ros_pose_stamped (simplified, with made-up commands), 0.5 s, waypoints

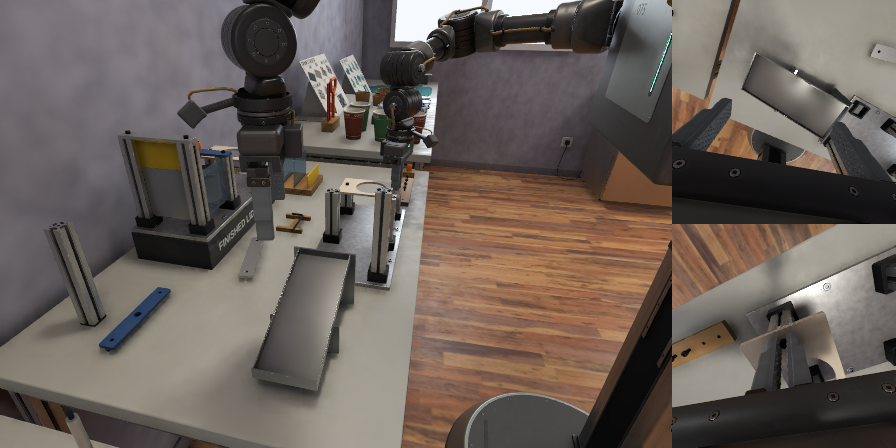R 516 -218 906, 0 -1 -100, 13 99 -1, 8. L 609 315 1067, 0 0 -100, 30 -95 0, 110. Base. Camera 385 748 1301, 26 -84 -47, -95 -30 1
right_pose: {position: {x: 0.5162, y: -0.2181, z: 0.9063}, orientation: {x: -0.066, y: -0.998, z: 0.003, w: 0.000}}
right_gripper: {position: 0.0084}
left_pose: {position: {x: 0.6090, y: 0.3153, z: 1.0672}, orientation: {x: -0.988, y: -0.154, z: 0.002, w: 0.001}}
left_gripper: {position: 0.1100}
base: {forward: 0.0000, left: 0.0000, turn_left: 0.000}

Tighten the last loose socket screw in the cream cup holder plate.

right_pose: {position: {x: 0.5158, y: -0.2176, z: 0.9061}, orientation: {x: 0.260, y: -0.966, z: 0.003, w: 0.000}}
right_gripper: {position: 0.0204}
left_pose: {position: {x: 0.6088, y: 0.3155, z: 1.0673}, orientation: {x: -0.988, y: -0.154, z: 0.002, w: 0.001}}
base: {forward: -0.0001, left: 0.0000, turn_left: 0.000}
